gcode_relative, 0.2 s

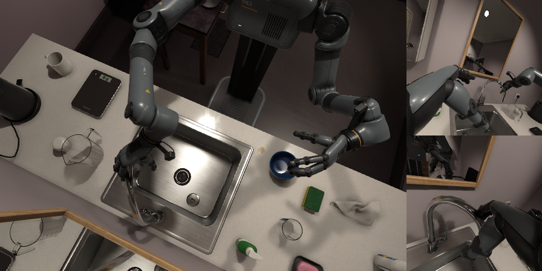R 789 -159 479, 35 14 -93, 65 -75 13, 75, tips 17 1 123, 28 93 125, 6 92 125, -17 93 121. L 541 252 564, 21 -89 -42, -94 -6 -33, 96, tips 17 13 122, 29 -106 124, 6 -107 125, -18 -107 121. Camera 782 62 1224, -24 -11 -96, -42 91 0

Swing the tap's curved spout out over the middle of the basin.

T1 G91 G1 X-13.9 Y28.3 Z-0.5 A-0.4 B-0.4 C-2.7 S74.9
T1 M100 (index) 0.2 -0.3 -1.1
T2 G91 G1 X-0.1 Y0.1 Z0.0
